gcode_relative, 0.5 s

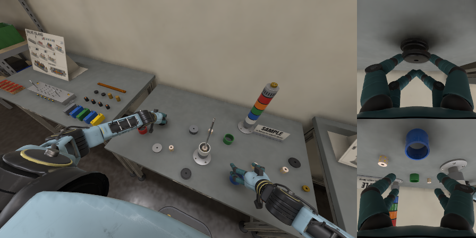R 420 -148 112, 62 29 -73, -42 91 0, 80, tips 18 -48 131, 19 48 131, -19 48 131, -19 -48 131. L 586 359 43, 70 3 -72, -5 100 -1, 48, tips 19 31 131, 19 -32 131, -19 -6 130, -19 5 130. Base. Camera 122 31 709, 57 26 -78, 41 -91 0

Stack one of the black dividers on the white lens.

T1 G91 G1 X0.0 Y0.0 Z0.0 A0.0 B0.0 C0.0 S80.1
T2 G91 G1 X-17.5 Y-41.2 Z17.0 A0.0 B0.1 C-7.1 S32.7
